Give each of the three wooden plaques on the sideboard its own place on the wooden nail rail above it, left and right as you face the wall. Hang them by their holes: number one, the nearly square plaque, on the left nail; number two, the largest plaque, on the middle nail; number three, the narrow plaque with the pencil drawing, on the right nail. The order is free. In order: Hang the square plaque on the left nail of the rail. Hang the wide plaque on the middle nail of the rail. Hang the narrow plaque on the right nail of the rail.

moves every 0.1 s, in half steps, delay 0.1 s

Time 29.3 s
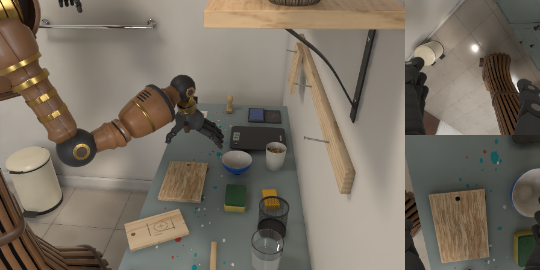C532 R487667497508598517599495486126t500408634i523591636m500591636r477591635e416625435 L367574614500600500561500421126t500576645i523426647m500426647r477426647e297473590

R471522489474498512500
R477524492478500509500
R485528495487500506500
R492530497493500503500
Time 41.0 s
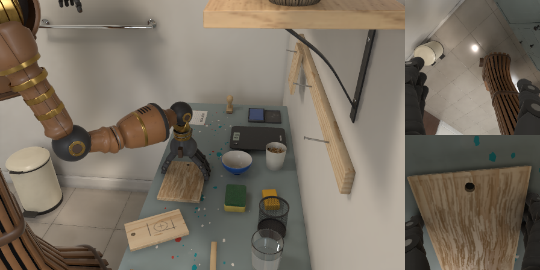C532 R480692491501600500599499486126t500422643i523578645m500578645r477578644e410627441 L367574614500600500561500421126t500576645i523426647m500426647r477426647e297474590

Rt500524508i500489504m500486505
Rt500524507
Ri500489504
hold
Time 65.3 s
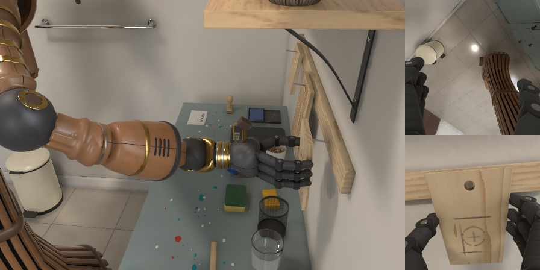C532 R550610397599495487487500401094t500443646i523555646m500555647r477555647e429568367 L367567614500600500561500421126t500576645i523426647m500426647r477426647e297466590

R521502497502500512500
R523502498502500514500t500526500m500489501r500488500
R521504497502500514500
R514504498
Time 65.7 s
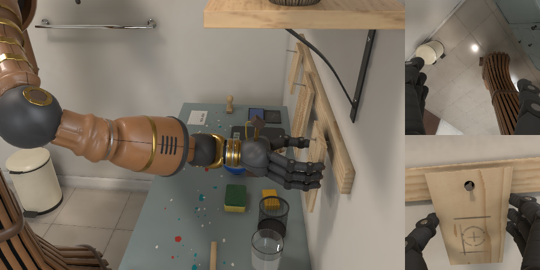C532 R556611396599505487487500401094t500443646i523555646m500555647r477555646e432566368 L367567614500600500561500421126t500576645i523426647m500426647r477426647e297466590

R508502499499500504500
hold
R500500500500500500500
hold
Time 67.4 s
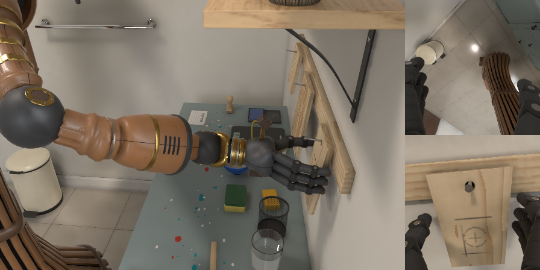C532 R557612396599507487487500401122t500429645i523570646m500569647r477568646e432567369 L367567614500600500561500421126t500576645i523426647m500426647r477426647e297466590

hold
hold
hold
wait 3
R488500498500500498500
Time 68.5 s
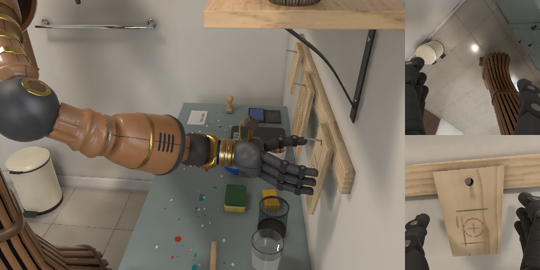C532 R549612397599503487487500401126t500427645i523571646m500571647r477571646e432563366 L367567614500600500561500421126t500576645i523426647m500426647r477426647e297466590

R423496510498500488500
R425496510498500488500
R434494507500500490500
R450494506499500492500
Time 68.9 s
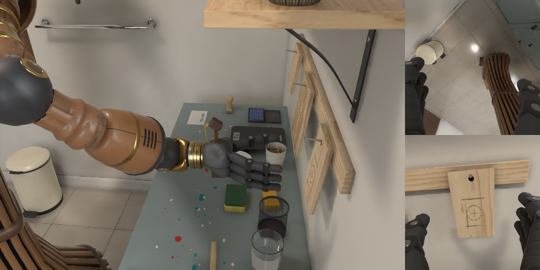C532 R533611399599495488488500401126t500427645i523571646m500571647r477571646e432554364 L367567614500600500561500421126t500576645i523426647m500426647r477426647e297466590

R468496507
R483496503
hold
hold
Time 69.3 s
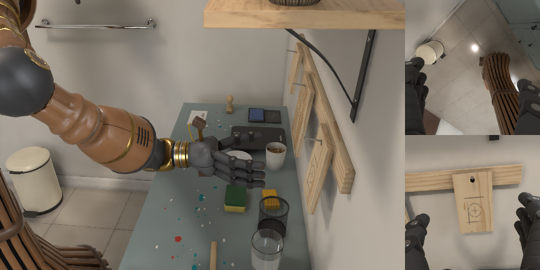C532 R527610400599493488488500401126t500427645i523571646m500571647r477571646e434550363 L367567614500600500561500421126t500576645i523426647m500426647r477426647e297466590

hold
hold
hold
hold
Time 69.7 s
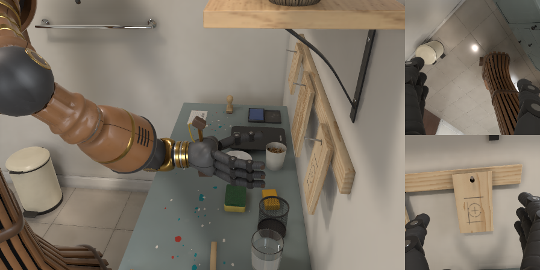C532 R527610400599493488488500401126t500427645i523571646m500571647r477571646e434550363 L367567614500600500561500421126t500576645i523426647m500426647r477426647e297466590

hold
hold
hold
hold
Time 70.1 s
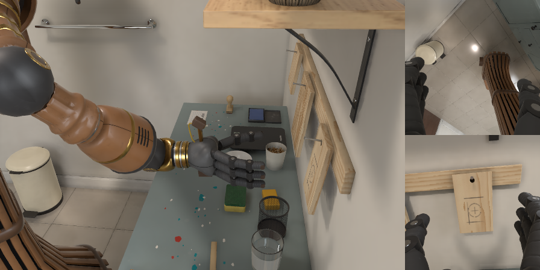C532 R527610400599493488488500401126t500427645i523571646m500571647r477571646e434550363 L367567614500600500561500421126t500576645i523426647m500426647r477426647e297466590

done
